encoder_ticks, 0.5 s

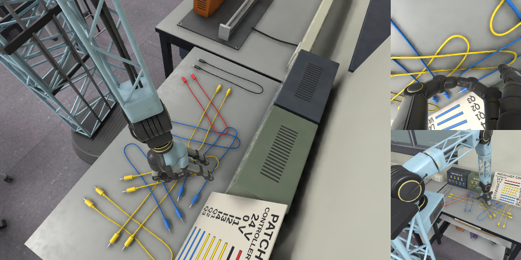R joints 27 71 1 95 19 -4 -79, 709 -318 33, 27 -14 -95, 81 57 14, 0, tips 0 -9 157, 30 101 173, 0 8 161, -30 102 173. Torso joints 855. Camera 811 -469 712, -15 44 -89, 93 37 3
2350,2859,2058,3130,2261,1999,1147,0,0,-9,157,30,101,173,0,8,161,-30,102,173,855

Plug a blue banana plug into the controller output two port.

2350,2859,2058,3129,2261,1999,1147,24,0,-25,158,30,124,158,0,23,161,-30,124,157,855
